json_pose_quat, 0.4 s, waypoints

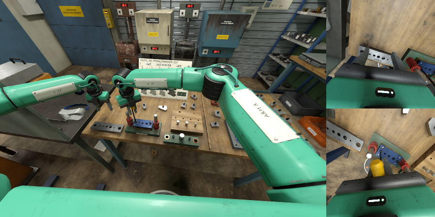R 541 199 156, -1 0 -100, 58 -82 -1, 19. L 592 398 115, -1 0 -100, 8 -100 0, 68. Base. Head 3 46. Camera 136 7 610, 69 3 -72, 5 -100 0
{"right": {"position": [0.541, 0.199, 0.156], "rotation": [0.003, -0.953, -0.303, 0.002], "gripper": 0.019}, "left": {"position": [0.592, 0.398, 0.115], "rotation": [0.001, 0.999, 0.040, -0.003], "gripper": 0.068}, "base": [0.000, 0.000, 0.000], "head": [0.051, 0.798]}

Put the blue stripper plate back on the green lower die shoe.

{"right": {"position": [0.541, 0.199, 0.152], "rotation": [0.003, -0.953, -0.302, 0.002], "gripper": 0.011}, "head": [0.053, 0.798]}
